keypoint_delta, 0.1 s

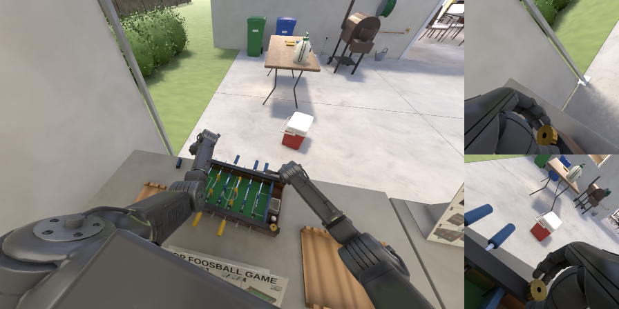R 241 643 415, 1 100 -1, 40 1 92, 27, tips 11 18 105, 21 59 106, 5 58 105, -8 34 49, -18 34 44. L -181 643 567, 0 100 0, 85 0 -52, 27, tips 13 -19 105, 20 -58 106, 5 -59 106, -9 -35 47, -18 -34 43. Base. Camera 748, 0 75 66, 100 0 0

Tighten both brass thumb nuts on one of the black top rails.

R501500498531499486469500515t501495500i499506499m500507500r500500504l500499503 L500500500514500500487500501t500505500i500492500m500495500r500501506l500502504 B500500500
